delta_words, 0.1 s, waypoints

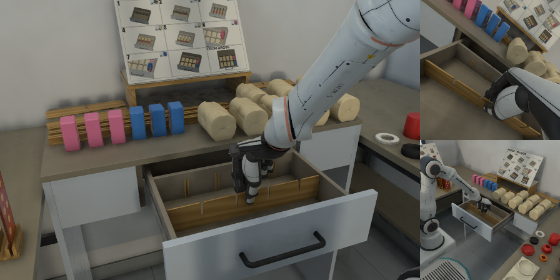R 87 519 734, 0 100 0, -33 0 94, 0, tips 21 57 176, 34 76 179, 9 76 177, -14 57 89, -30 56 79. Base. Camera 583, -1 44 90, 100 1 0

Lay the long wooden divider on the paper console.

R up 4 ccw 1 open 1t503526490i496485494m499488494r500500497l501500499 B499500500
